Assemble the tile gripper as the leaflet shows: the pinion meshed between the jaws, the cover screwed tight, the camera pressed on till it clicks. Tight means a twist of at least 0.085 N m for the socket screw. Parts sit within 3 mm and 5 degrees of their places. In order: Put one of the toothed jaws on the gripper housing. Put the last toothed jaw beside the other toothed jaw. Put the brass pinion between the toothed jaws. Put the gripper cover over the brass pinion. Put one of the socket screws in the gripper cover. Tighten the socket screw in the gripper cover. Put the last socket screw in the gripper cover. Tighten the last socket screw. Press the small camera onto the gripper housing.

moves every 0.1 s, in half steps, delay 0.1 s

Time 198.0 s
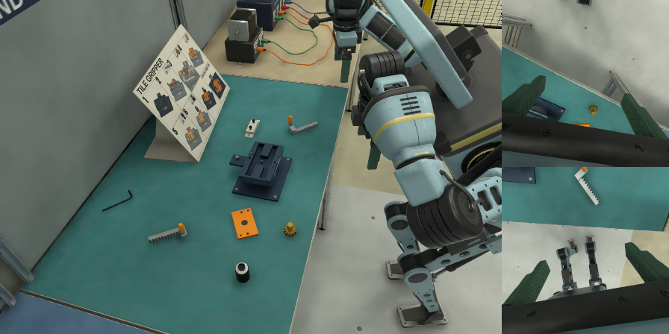C544 R554660507500600500501500600110e573641572 L557666427500600500499500400110e575647361

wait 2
R500502500e500498502 L500502500e500498498
Re501494504 Le501494496
Re501490506 Le503490495
Re501488506 Le503488493
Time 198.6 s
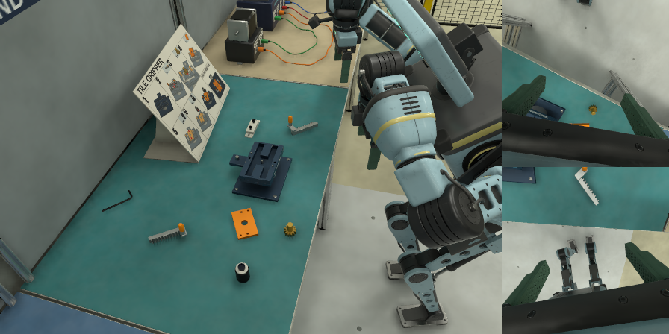C544 R554660507500600500501500600110e573640573 L557667427500600500499500400110e575646360

Re500486508 Le503486493
Re502484508 Le502484491
Re502482510 Le504482491
R500502500e502480510 L500502500e504480491
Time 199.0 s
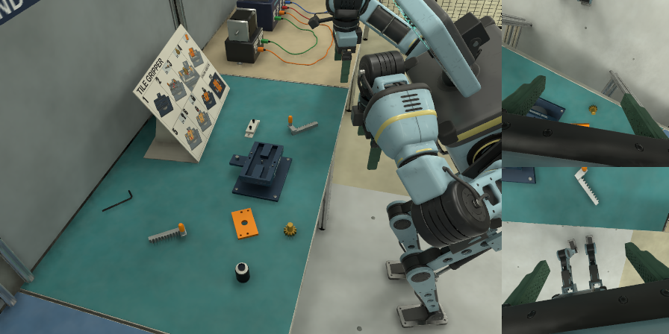C544 R554660507500600500501500600110e574637574 L557667427500600500499500400110e576642359

Re502478510 Le504478491
Re502478510 Le504478491
Re502478508 Le505476493
Re504478507 Le505476493
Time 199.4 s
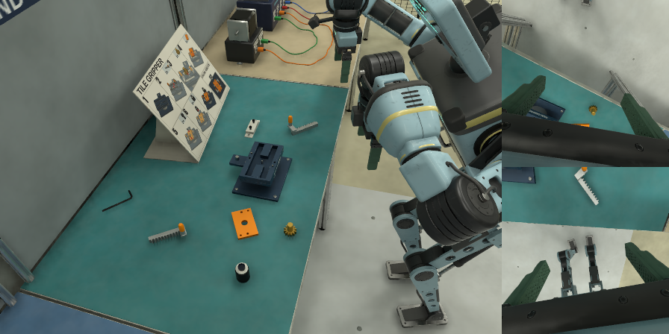C544 R554660507500600500501500600110e574632576 L557667427500600500499500400110e577637357

Re504478507 Le505478495
Re504478507 Le505478495
Re503480505 Le505480495
R500498500e503482503 L500498500e505482497
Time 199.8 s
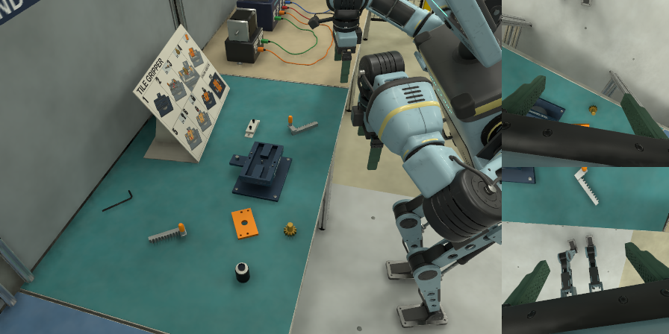C544 R554660507500600500501500600110e575627578 L557667427500600500499500400110e578632356

Re503486503 Le503486497
hold
R500498500 L500498500
hold
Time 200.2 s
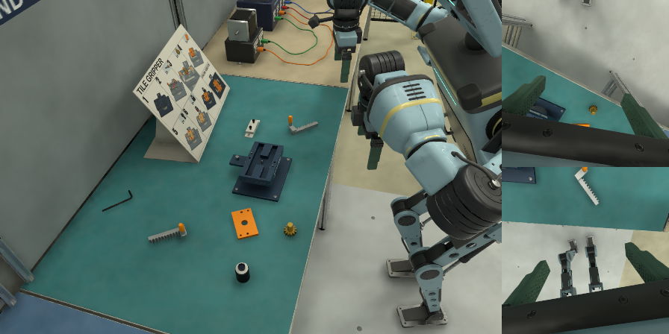C544 R554660507500600500501500600110e575625578 L557667427500600500499500400110e578631355

L500496500
hold
hold
B503499497
B512494487
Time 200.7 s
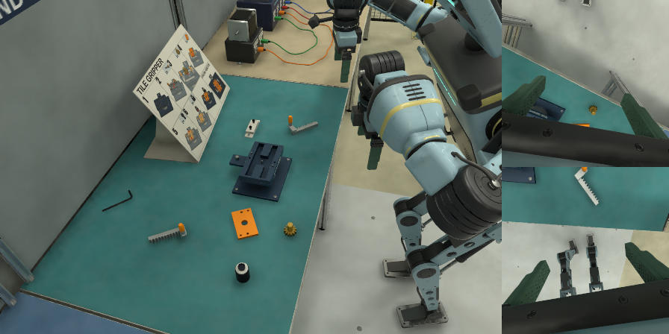C544 R554660507500600500502500600110e575625579 L557666428500600500499500400110e578630356

B525488473
B537481459
B546476449
B550473444
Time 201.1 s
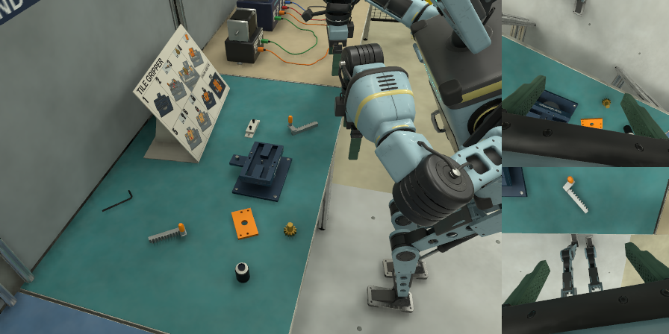C544 R544660526500600500513500599110e574625595 L538667447500600500487500401110e551630373

R500500502 B550473445
B545476450
B537481459
B525487471
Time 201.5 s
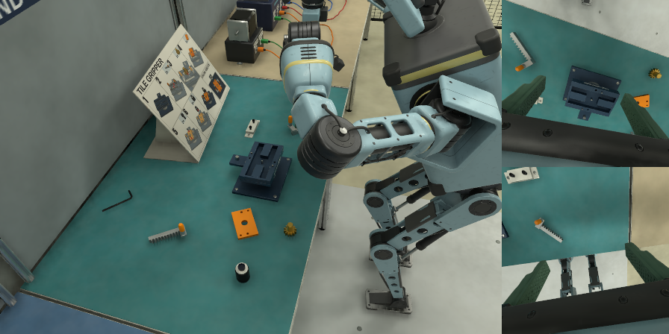C544 R535660552500600500526500596110e574625617 L518667474500600500474500404110e518630402

B511494486
hold
hold
hold
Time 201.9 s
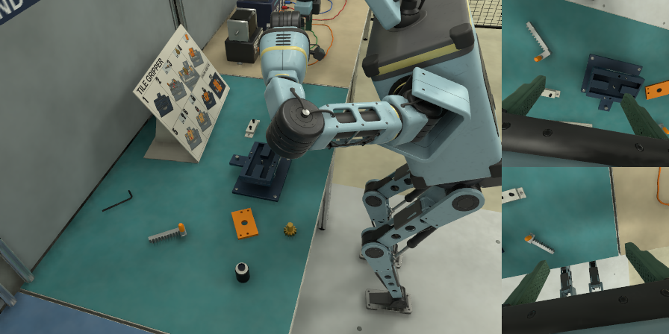C544 R535660558500600500530500595110e575625621 L515666481500600500470500405110e514630406

hold
hold
hold
hold
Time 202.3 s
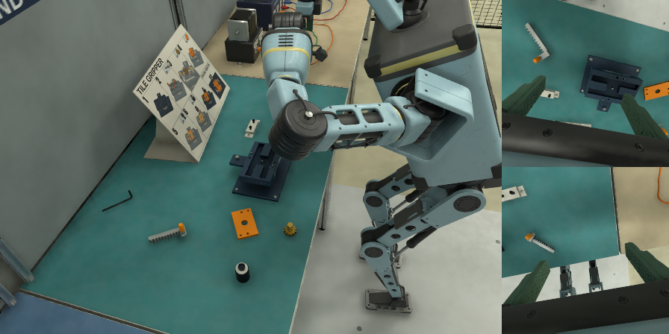C544 R534660558500600500530500595110e575625621 L514667481500600500470500405110e514630406

hold
hold
L503510512500508500460
L505520523500516500460
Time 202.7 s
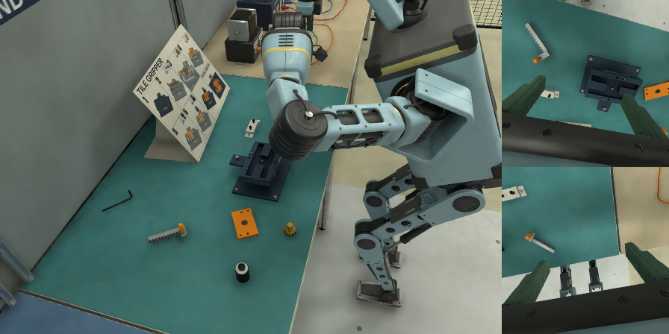C544 R534660558500600500530500595110e575625621 L514667482500600500468500405107e513631407

L507536539500526500460
L506550556500538500460
L510562572500548500460
L512570583500554500473
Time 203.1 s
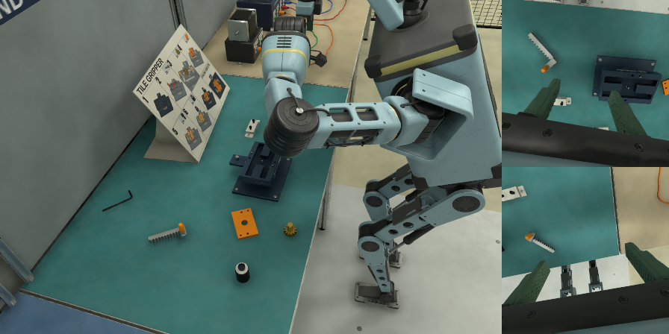C544 R534660558500600500530500595110e575625621 L516677493500600500444500417049e508635418

L513572585500558502500e478532583
L512570581502556502500e485532579
L508564574502550500500e489532570
L505560560500540500500
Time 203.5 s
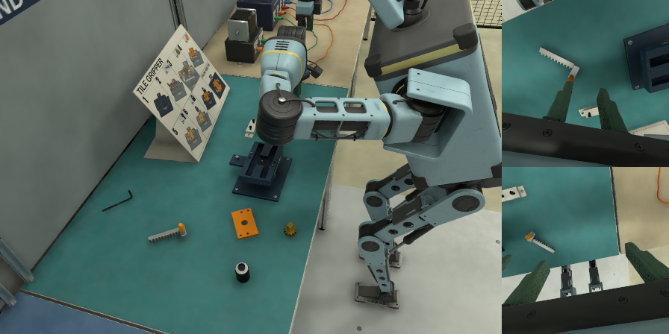C544 R534660558500600500530500595110e575625621 L519691509500600500418500443036e504642435

L502552536500524500500
L502540516502510502500
L501526504
L500508500
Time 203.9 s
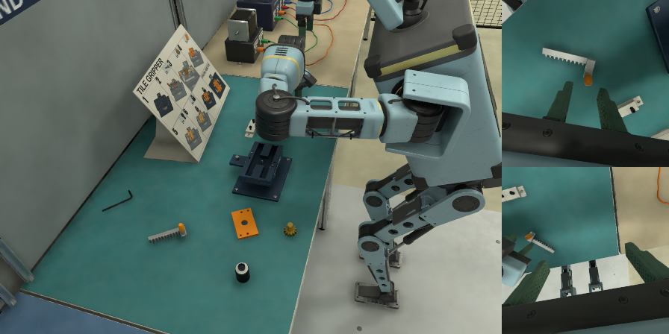C544 R534660558500600500530500595110e575625621 L519701516500600500410500457036e504648441

L500500500500500500500
hold
L500502500
L497516497
L495532495
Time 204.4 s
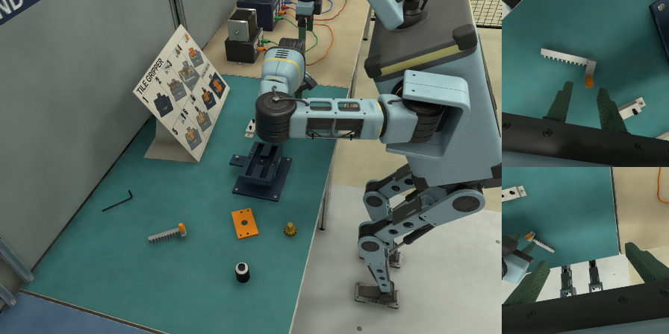C544 R534660558500600500530500595110e575625621 L519702516500600500410500457036e504649440

L495544495
L497548495500500498500
L497540497
L500528500
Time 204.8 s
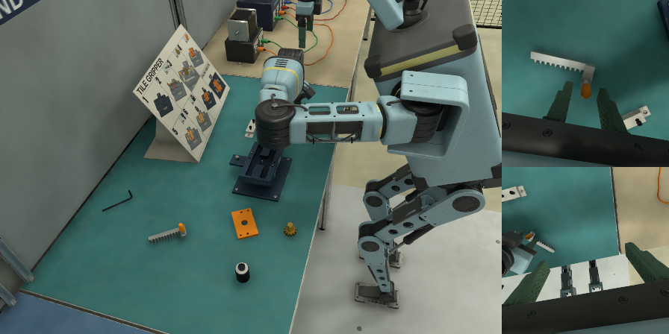C544 R534660558500600500530500595110e575625621 L518712515501600500410500457036e504654439

L500514500
hold
hold
L500500500500500500464
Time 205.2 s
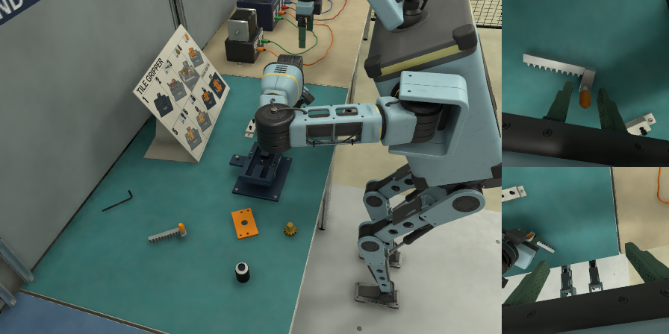C544 R534660558500600500530500595110e575625621 L518714515501600500410500457036e504655439

hold
hold
hold
hold
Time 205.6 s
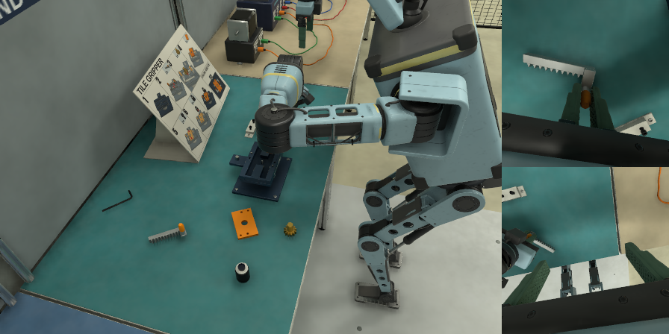C544 R534660558500600500530500595110e575625621 L518714515500600500410500457013e504655439

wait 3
L500482500
L498462498500504500500
L494448493500514498500e500466492
L491446488500522498500
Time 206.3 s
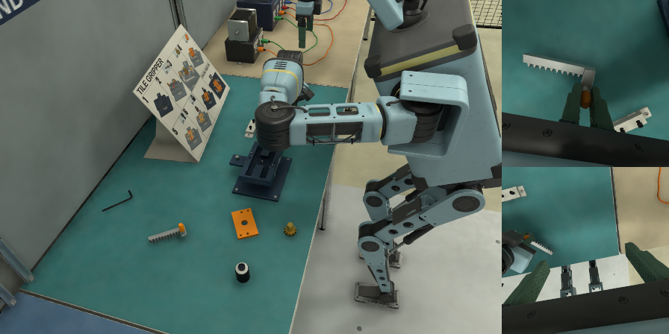C544 R534660558500600500530500595110e575625621 L517706514501600500407501463013e504651438

L491454488500522498500
L495470489500516498500
L497484495500508498500
hold
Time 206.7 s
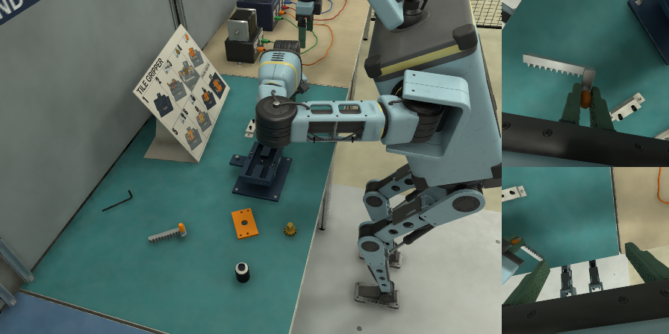C544 R534660558500600500530500595110e575625621 L516700512502600499404502473013e504648436

L500500500
hold
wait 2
L500478498500504500500
L497456495500510500500
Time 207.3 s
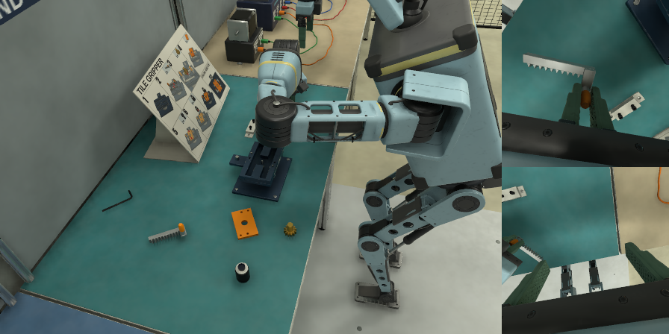C544 R534660558500600500530500595110e575625621 L516699512502600499404502474013e504647436

L490458482499528496500
L482472467501550494500
L478482456502570491500
L475486450502580491500e505504456
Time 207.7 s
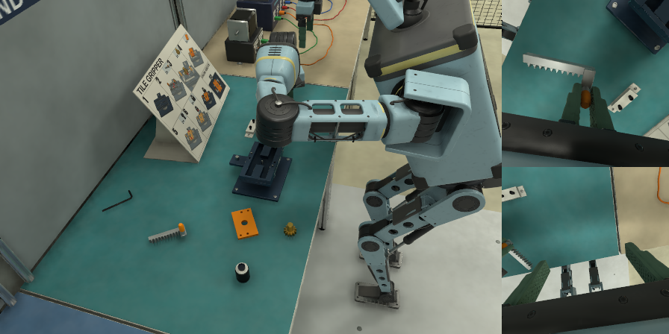C544 R534660558500600500530500595110e575625621 L514692507505600499400505501013e504646430

L472490449504586489500e506504456
L470490449504588489500e507508457
L470490447506588488500e507510459
L472492447508588488500e508512461
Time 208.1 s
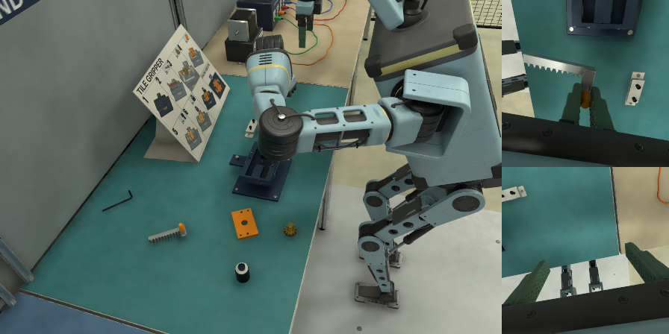C544 R534660558500600500530500595110e575625621 L507690494513599496427512567013e506648420

L472490447510588488500e510502461
L470490447511588487500e512490461
L470490447513586487500e514484462
L472492449513582487500e513484466
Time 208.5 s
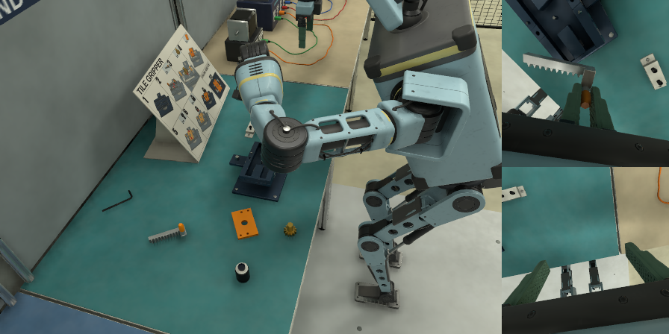C544 R534660558500600500530500595110e575625621 L501688484518598495476510597013e508647412

L475494454512574489500e512488471
L482502463510560492500e510486479
L489512478507538494500e507490486
L495532487503518497500
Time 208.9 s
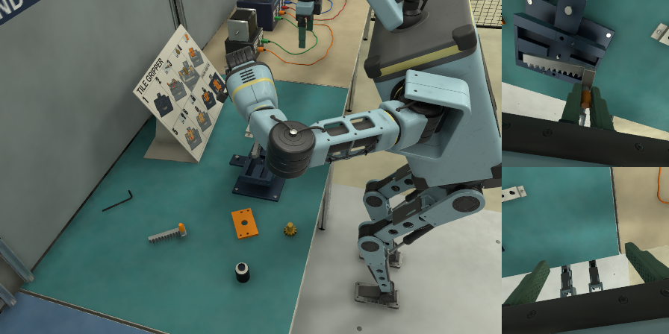C544 R534660558500600500530500595110e575625621 L496688475523597493527500596013e511644407

L499530494
L500516500500502500500
L500510502
L500508502
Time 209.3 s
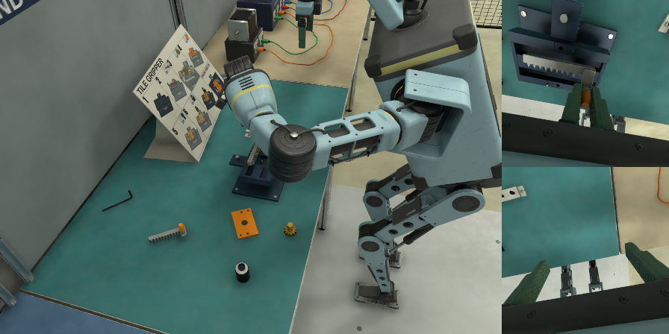C544 R534660558500600500530500595110e575625621 L496693474524597493531500595013e511646407

L500504500
hold
hold
hold
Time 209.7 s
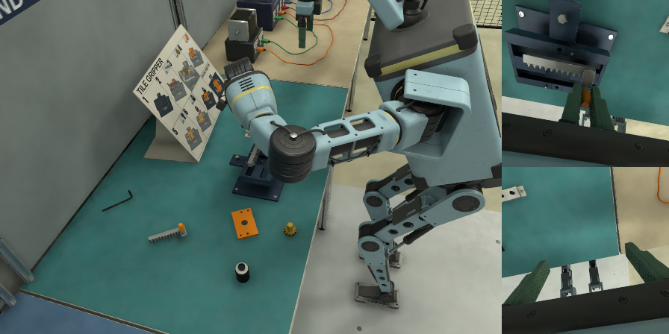C544 R534660558500600500530500595110e575625621 L496693474524597493530500595013e511647406

L500504500500502502500
L500510500
L500512500
L500510500
L500508500
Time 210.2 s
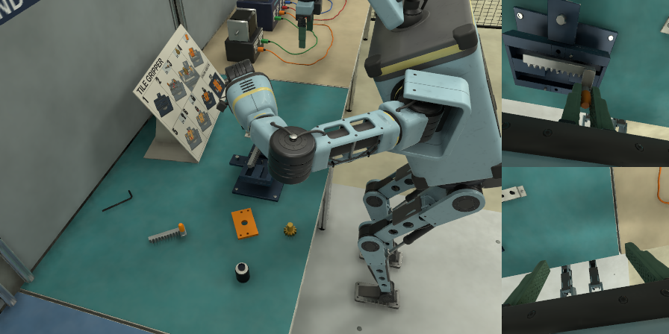C544 R534660558500600500530500595110e575625621 L496696474523597493531500595013e511648406

hold
L496502501
L494500501
L496500501501500506500
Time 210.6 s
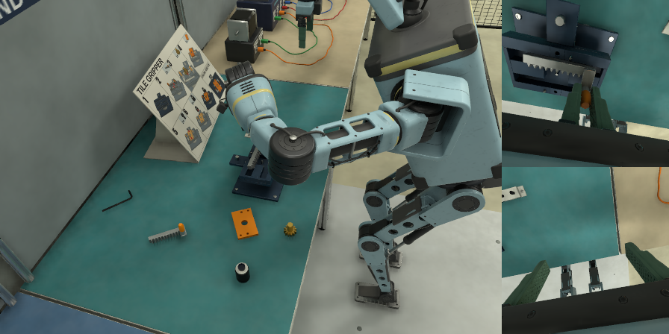C544 R534660558500600500530500595110e575625621 L495696474523597493531500595013e510648406

L498502502505500513500
L502506500506500519500
L504510499507500523500
L506512499507500523500
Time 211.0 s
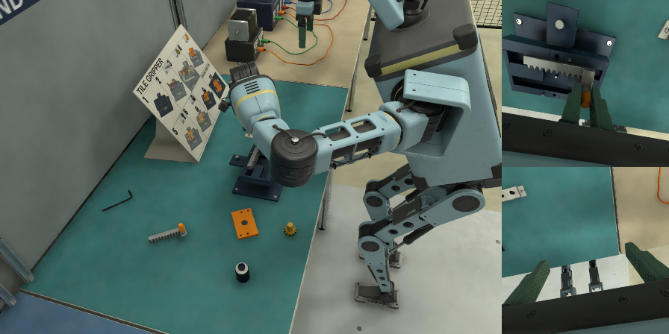C544 R534660558500600500530500595110e575625621 L496697474510599497531500595014e512648402

L505512497506500517500
L505512497505500511500e509498484
L506510499
L504506499
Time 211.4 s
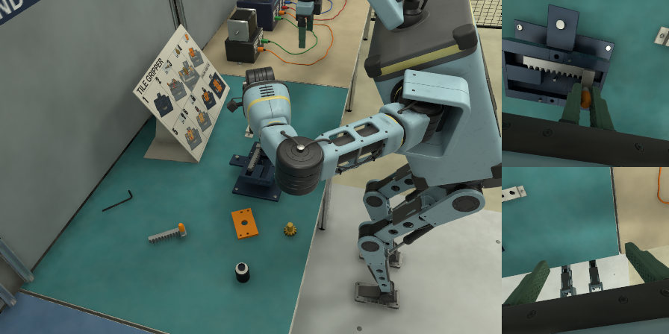C544 R534660558500600500530500595110e575625621 L497700474500600500531500595014e514648399

L504502499
L502502498500498500500
hold
L502500500
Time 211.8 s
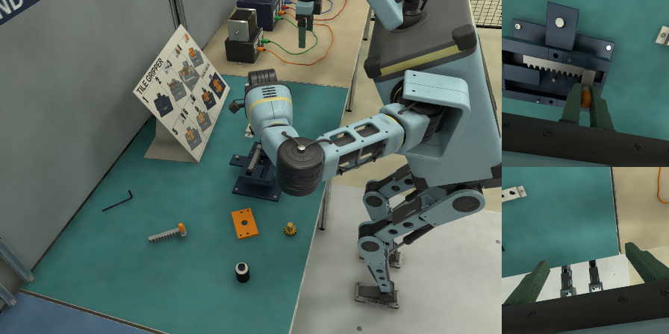C544 R534660558500600500530500595110e575625621 L497700474499600500531500595013e514649398

hold
L502500500500500498517
hold
L500500500500500500500
hold
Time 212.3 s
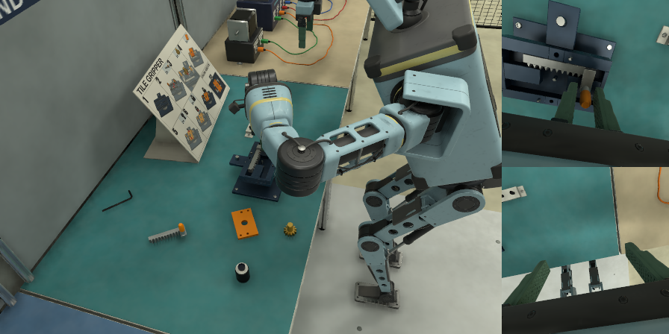C544 R534660558500600500530500595110e575625621 L497700473500600500531500595030e514649398

hold
hold
L500478500
L499452496500498500500
L489428486500488500500
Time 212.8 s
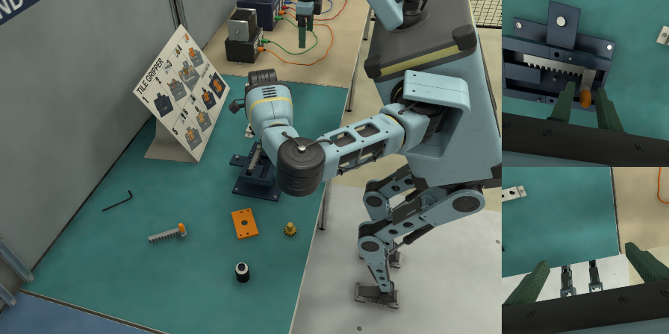C544 R534660558500600500530500595110e575625621 L497697473500600500531500595030e515647398

L477424470500474500505
L459456452500452500500e519480473
L440500435500432500500e523498464
L429522422500420500500e524510462
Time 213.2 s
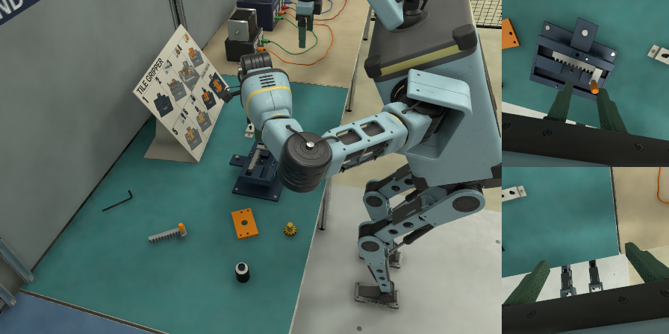C544 R534660558500600500530500595110e575625621 L489686464499600500497500600035e518643393

L426526416500416500500e521516467
L424522415500416500500e519512473
L421522413500416500500e514510480
L422522415500416500500e510506488
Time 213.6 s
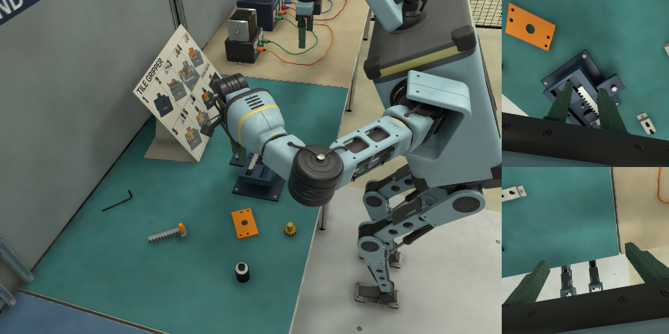C544 R534660558500600500530500595110e575625621 L472691445500600501438499578035e522646387

L426528414498416500500
L424528417498416500500
L422528419500418502500
L425526420500420502500
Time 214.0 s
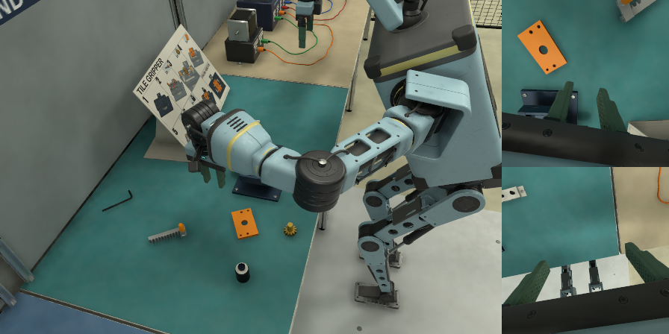C544 R534660558500600500530500595110e575625621 L455697427500600501403500526035e522648387

L430520423498426500500
L440518435498438500500e482500529
L454514449498450502500
L467510462498464502500
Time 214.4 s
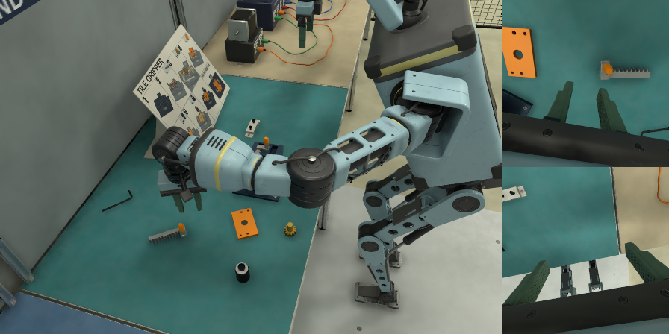C544 R534660558500600500530500595110e575625621 L444701413500600500402500482035e518649393

L479508478500478500500
L488504490500490500500
hold
hold
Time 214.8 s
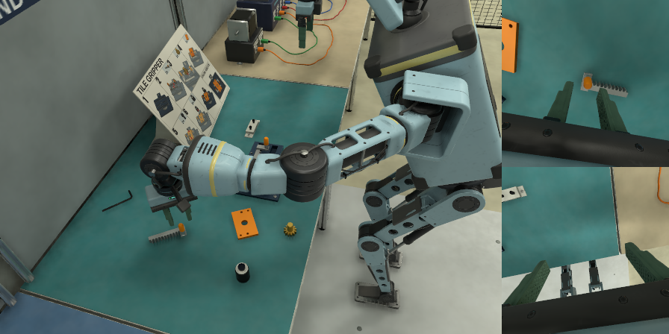C544 R534660558500600500530500595110e575625621 L440702409500600500405500467035e516650396

hold
L500514498
L498530498
L497542497498498500500
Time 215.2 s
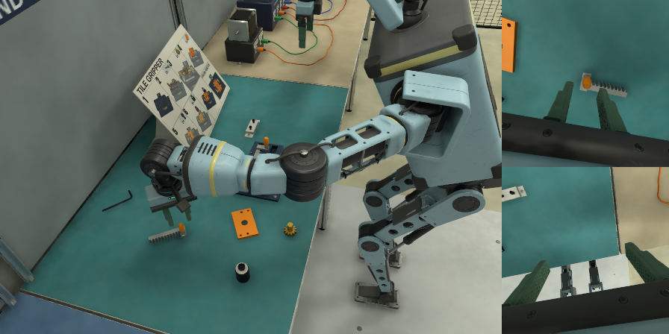C544 R534660558500600500530500595110e575625621 L440705408500600500405500468035e516651396

L500544498
L502538500
L500526498
L500514498
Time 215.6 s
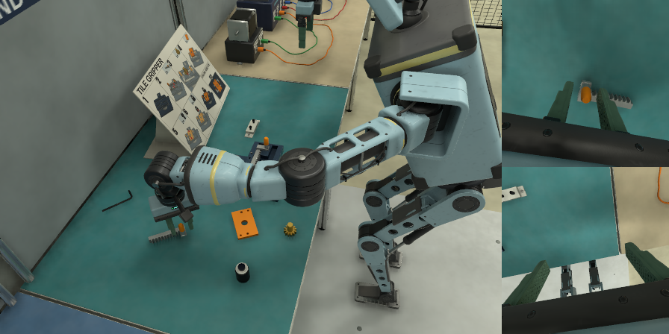C544 R534660558500600500530500595110e575625621 L440713408500600499406500467035e516655396

hold
hold
L500500500500500500465
hold
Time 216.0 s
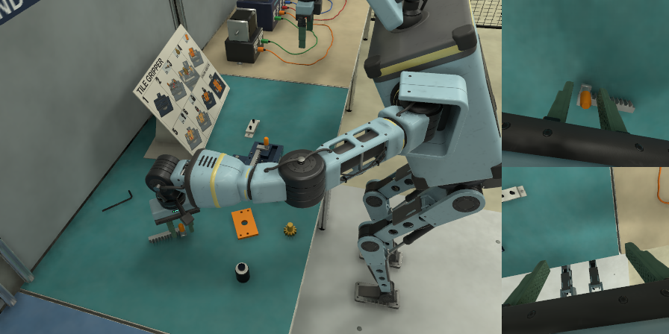C544 R534660558500600500530500595110e575625621 L440714408500600499406500467035e516655396

hold
hold
hold
hold
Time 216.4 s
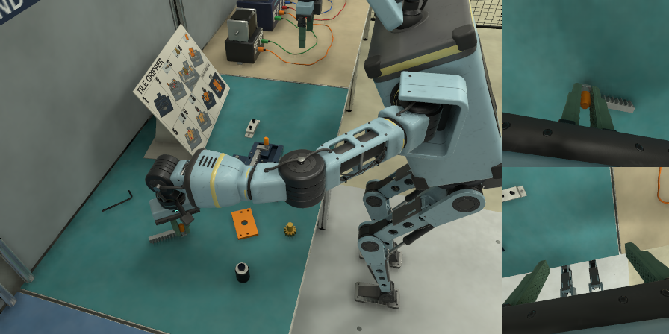C544 R534660558500600500530500595110e575625621 L440714408500600499406500467013e516655396

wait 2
L502480502500504502500
L509462504500510502500
L527460512500526502500e523478466
L548468522501546504500e538482449
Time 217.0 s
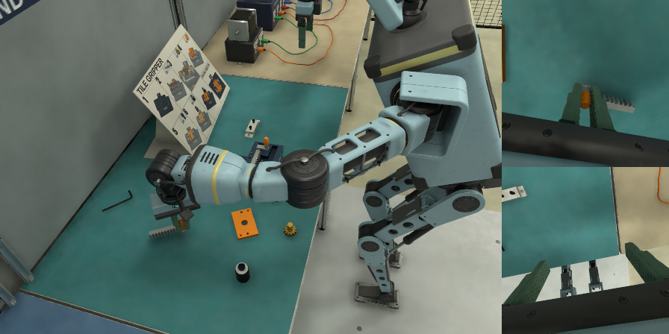C544 R534660558500600500530500595110e575625621 L444708410498600500402498481013e518652392

L565474526501562506500e551490435
L574474529502570508500e555492436
L572478529499566506500
L557472526499554506500
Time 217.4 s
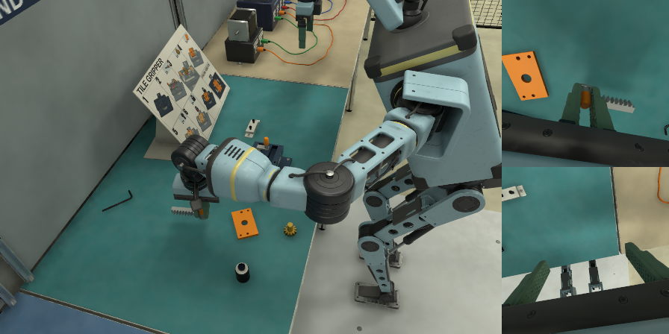C544 R534659558500600500530500595110e575625621 L457702415493600502403492524013e529650379

L543486519498540502500
L525488513500526502500
L512494506500512500500
L504498501500504500500
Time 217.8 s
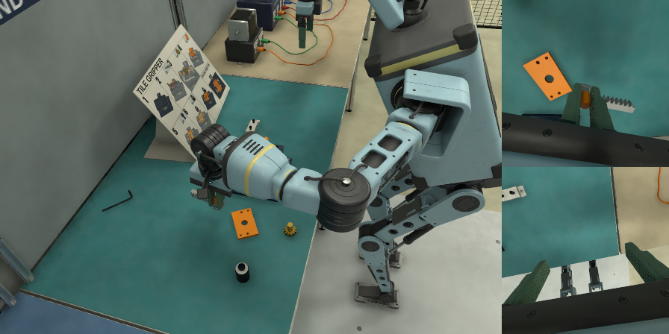C544 R534660558500600500530500595110e575625621 L463700418492600502410491544013e533650376

hold
hold
L506494507500510502500
L514486515498522502500
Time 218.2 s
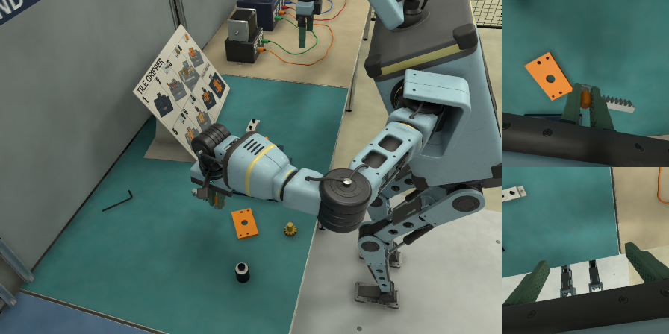C544 R534660558500600500530500595110e575625621 L464700419491600503412491547013e533650375

L525476527497536505500
L535468539497550507500
L547458553496566509500
L555452562492576510500
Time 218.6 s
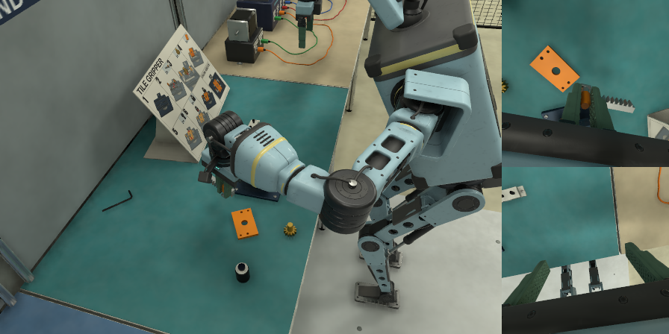C544 R534660558500600500530500595110e575625621 L473691429486599504441489580013e535649374

L560448567490582512500e500482500
L561446570490586512500e497478505
L558446569489584513500
L553456564488580511500
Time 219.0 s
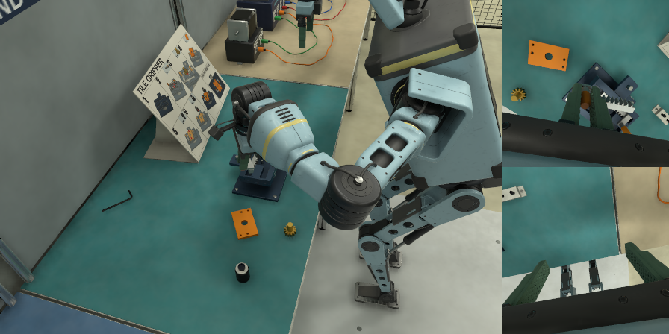C544 R534660558500600500530500595110e575625621 L484681442480598506494493600013e534645375

L542496550490564508500
L531538536492546508500
L517558519497524503500
L504554507500508500500
